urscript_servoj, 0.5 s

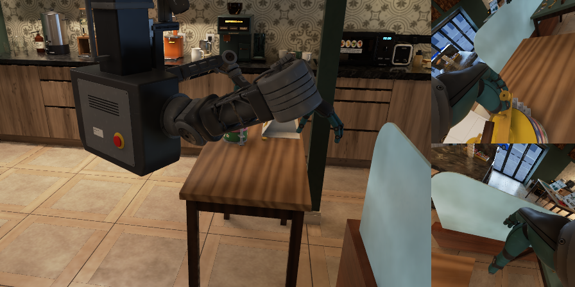R joints 30 118 -15 138 -97 91 -65, 363 -446 1054, 14 5 -99, 26 -96 -1, 96, tips 15 -12 123, 21 106 124, 4 106 125, -13 107 122. L joints 85 13 -66 42 103 -85 -64, 671 67 975, 0 -1 -100, 2 100 -1, 20, tips 15 -29 124, 24 -65 126, 6 -64 125, -10 -42 56. Torso joints 413. Base. Camera -627 -878 1438, 70 60 -38, 65 -76 0
servoj([0.5314, 2.0618, -0.2618, 2.4065, -1.6939, 1.5806, -1.1426]) # right
rq_move(0) # right
set_thumb([0.015, -0.012, 0.123]) # right
set_index([0.021, 0.106, 0.124]) # right
set_middle([0.004, 0.106, 0.125]) # right
set_ring([-0.013, 0.107, 0.122]) # right
servoj([1.4832, 0.2335, -1.1522, 0.7320, 1.8001, -1.4824, -1.1084]) # left
rq_move(201) # left
set_thumb([0.015, -0.029, 0.124]) # left
set_index([0.024, -0.065, 0.126]) # left
set_middle([0.006, -0.064, 0.125]) # left
set_ring([-0.010, -0.042, 0.056]) # left
set_torso([0.413])
set_base([0.000, 0.000, 0.0000])

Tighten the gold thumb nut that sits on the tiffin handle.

servoj([0.5320, 2.0612, -0.2638, 2.4070, -1.6948, 1.5792, -1.1418]) # right
servoj([1.4702, 0.3032, -1.1669, 0.8751, 1.7608, -1.3894, -0.9094]) # left
rq_move(196) # left
set_thumb([0.015, -0.027, 0.124]) # left
set_index([0.024, -0.067, 0.126]) # left
set_middle([0.006, -0.066, 0.125]) # left
set_base([0.000, 0.000, -0.0001])
